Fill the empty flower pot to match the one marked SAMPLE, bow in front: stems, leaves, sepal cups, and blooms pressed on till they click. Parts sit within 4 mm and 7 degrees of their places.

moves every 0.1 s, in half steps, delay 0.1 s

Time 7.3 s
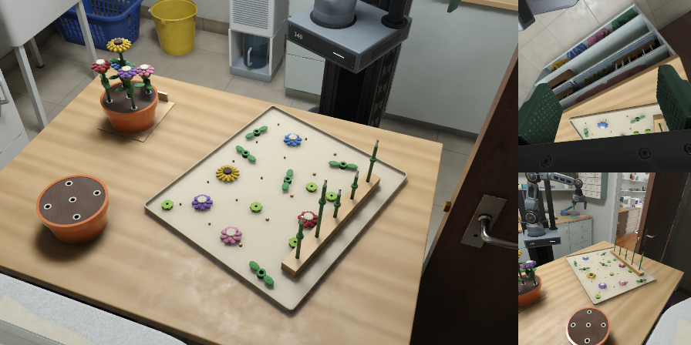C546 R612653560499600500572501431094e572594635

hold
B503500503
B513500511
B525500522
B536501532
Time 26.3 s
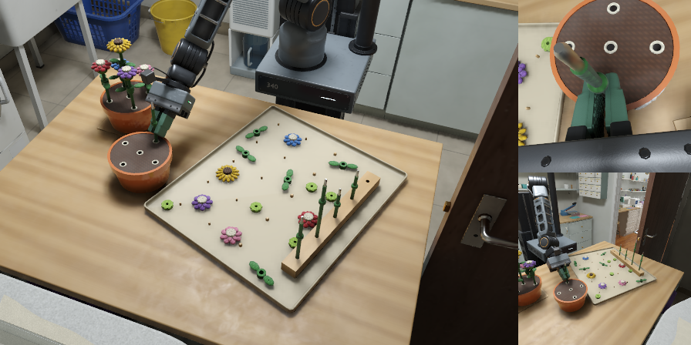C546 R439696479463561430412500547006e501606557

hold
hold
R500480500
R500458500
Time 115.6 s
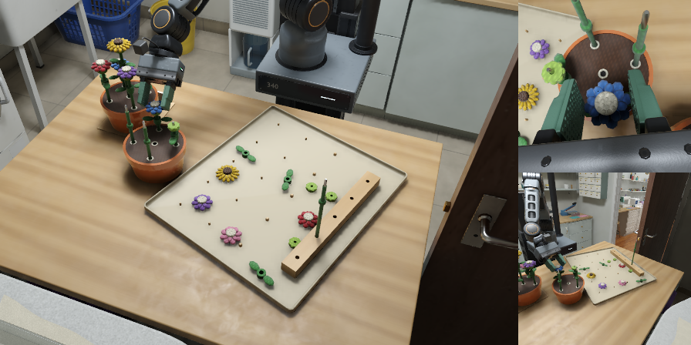C546 R438682487483562424403500522044e503602566

hold
hold
R500502500501500498517
R500500500
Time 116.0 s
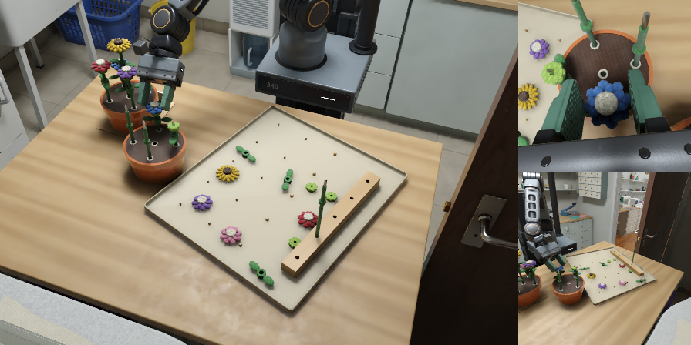C546 R438682486482563424403500522044e503602566

hold
hold
hold
hold
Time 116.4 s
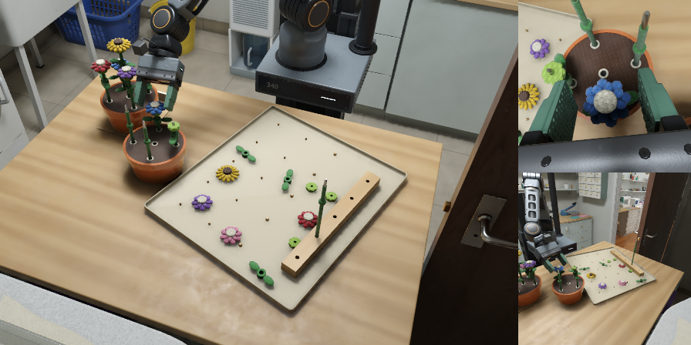C546 R438682486483563424403500522061e503602566

hold
hold
R501476498
R507452492500498500500
R525448466502492501500
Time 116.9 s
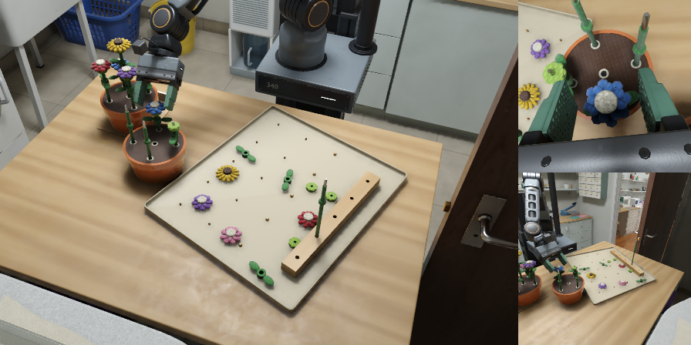C546 R438678486483563424402500522061e505601567

R543458439504486500500
R552476421507482499500
R557494417507480499500
R559512416507480499500
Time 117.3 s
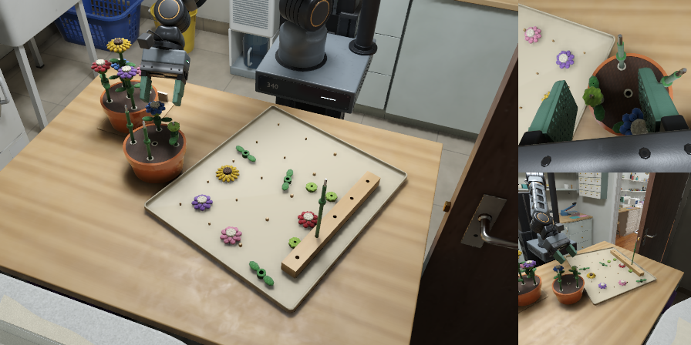C546 R448671472491566425401500511061e507602562

R559526418507482499500
R557536422509484500500
R554544422509484500500
R552550426509484500500
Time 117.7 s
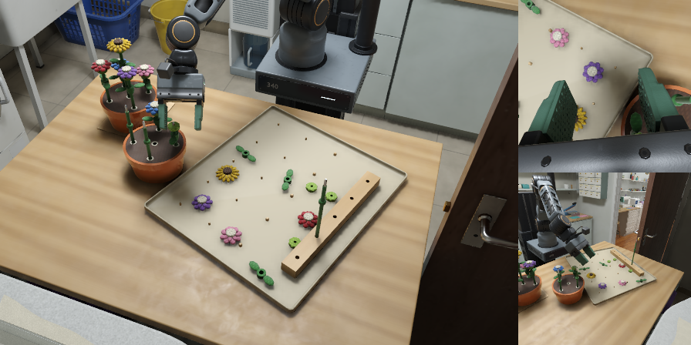C546 R460677454501571430400499498061e506608550

R551552428509486500500
R549552427507488499500
R550552425507488499500
R550554429506486501500
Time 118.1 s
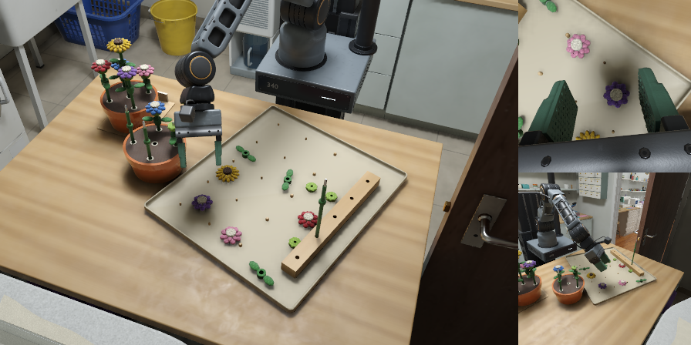C546 R470687440508575435401500488061e505616540

R549554431506488501500
R544554435506490501500
R538552443504490502500
R527544460
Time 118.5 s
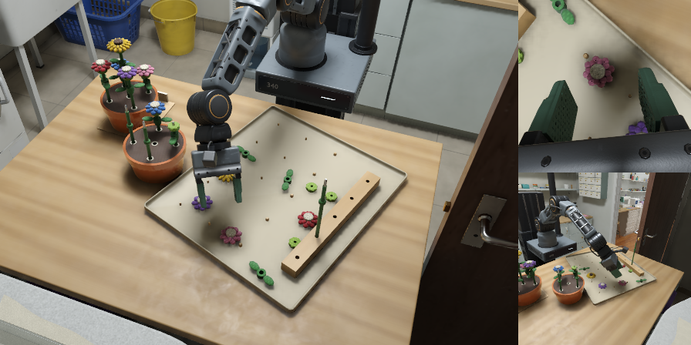C546 R481699425513579440402500479061e506630528

R518536476498496499500
R508522489
R503512495
R501504498
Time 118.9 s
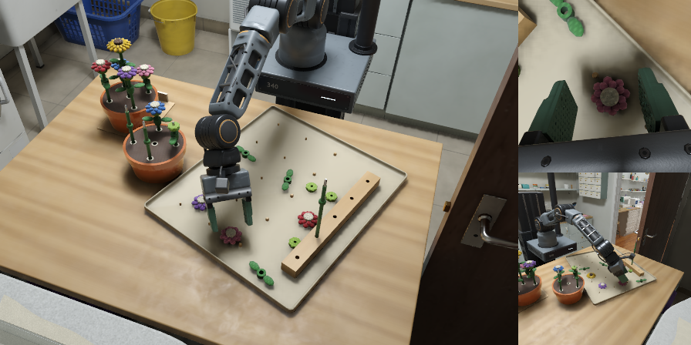C546 R485707419515579441403500476061e507638522

R500502500
hold
hold
R498520499
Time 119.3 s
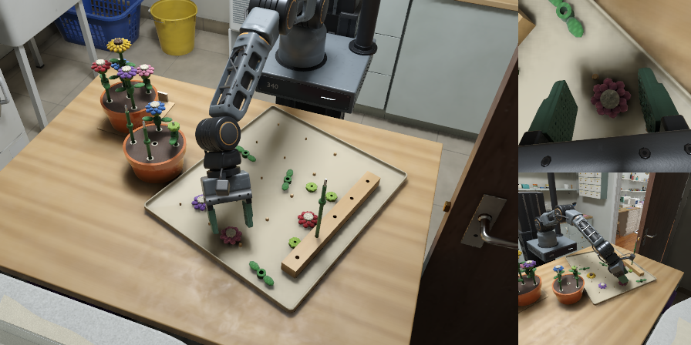C546 R485708418515579440403500476061e507639522

R496538498
R498538499502500501500
R500524500
R500514500
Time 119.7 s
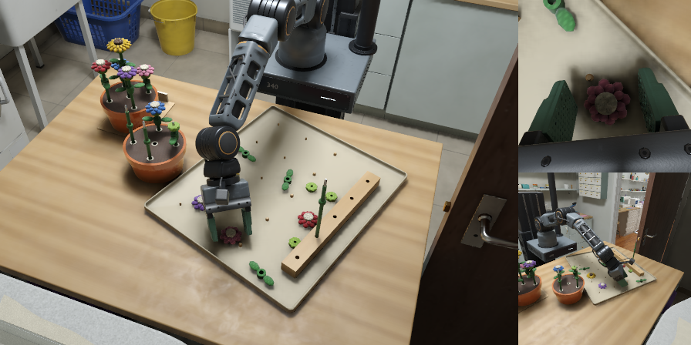C546 R485715418515579441403500476061e507643521

hold
hold
R500498500500500500472
hold
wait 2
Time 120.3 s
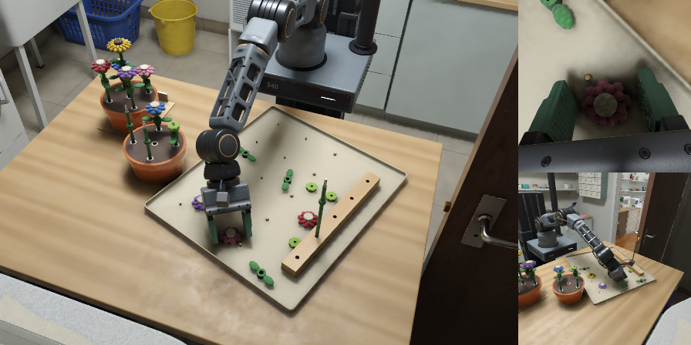C546 R485715418515579441403500476061e506643520

hold
hold
hold
hold
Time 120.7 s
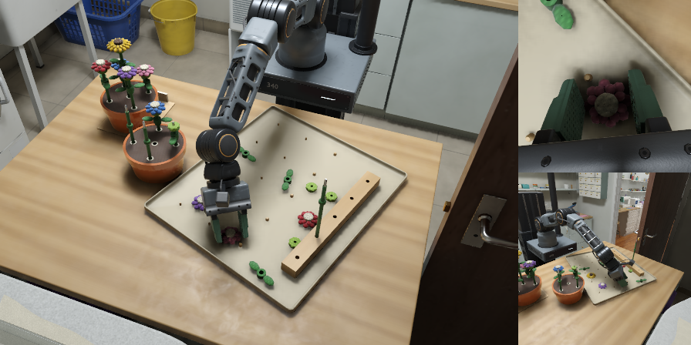C546 R485715418515579441403500476045e506643520

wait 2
R496476507
R491450516500502500500
R477434538500506500500
R461432559500510500500
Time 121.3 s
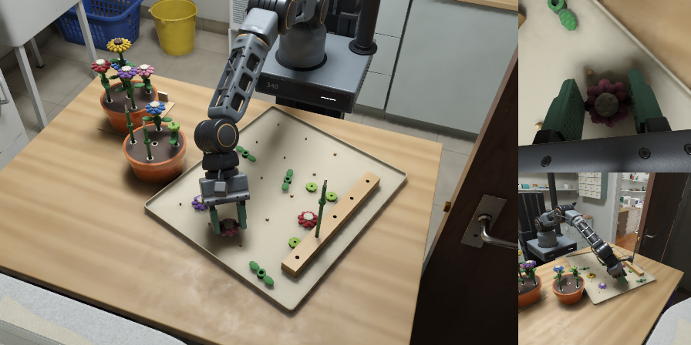C546 R483706422513579440402500478045e506635524

R453434573500510500500
R452438576501512498500
R452442576501512498500
R449442577500514500500
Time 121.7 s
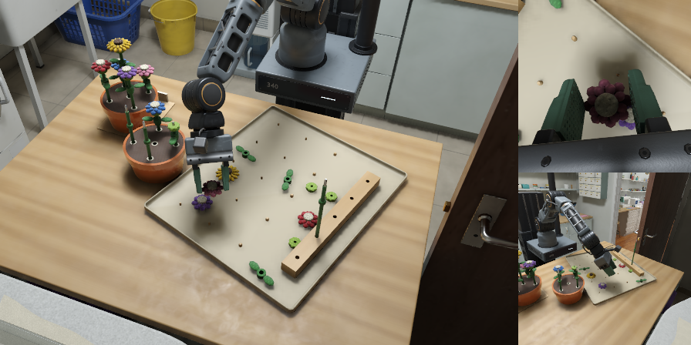C546 R472692438508579439401500486045e505619537

R449442577502514501500
R448444579502514501500
R448446579500516500500
R447448580501516498500
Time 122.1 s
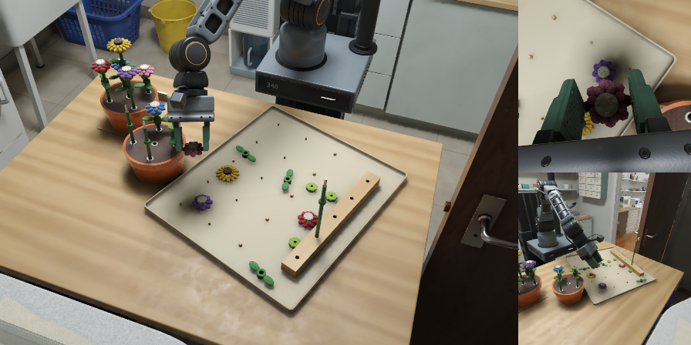C546 R461680455501579438400500498045e506608550

R448458579503516499500
R452476572502516501500
R465502552500512500500
R478520531500508500500
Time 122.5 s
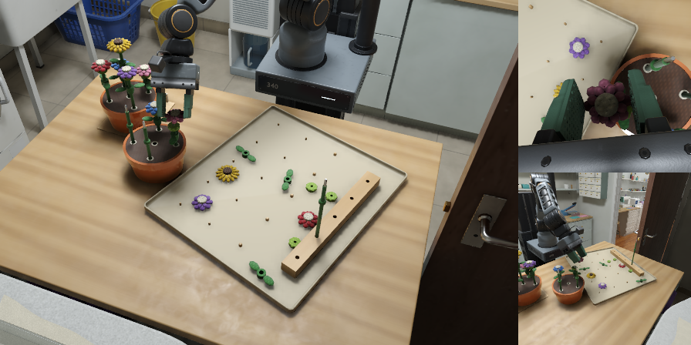C546 R452674470495579439400500508045e507603559

R490524515
R497514505
R500506500
R500504500
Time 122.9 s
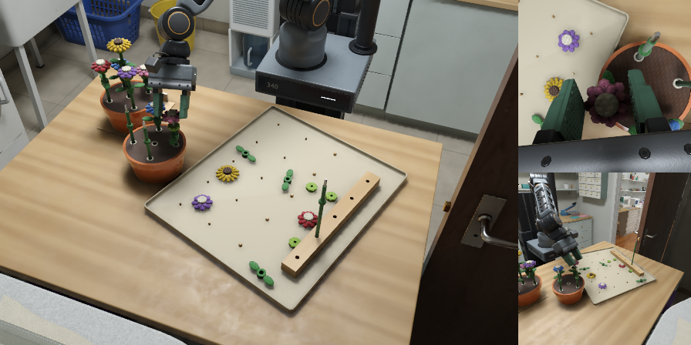C546 R450678472494579439401500510045e506603560

R500502500
hold
hold
R500506500
R500514500
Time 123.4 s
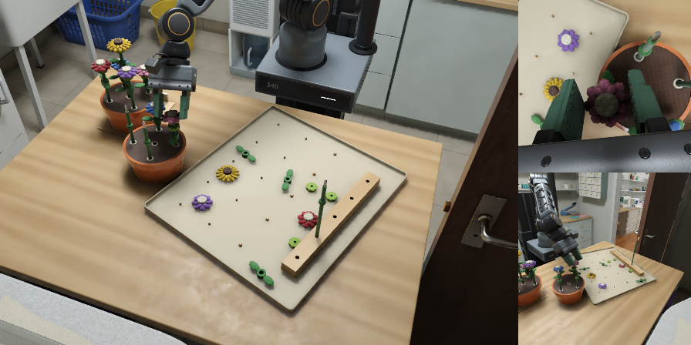C546 R450679472494579439400500510045e506603559

R500516500
R500514500
R500512500
R500512500
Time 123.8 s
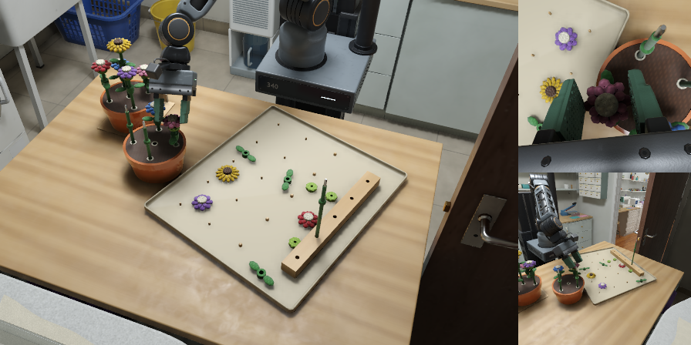C546 R450682472494579439400500510045e505604558

R500508500
hold
hold
R500514500
R500522500
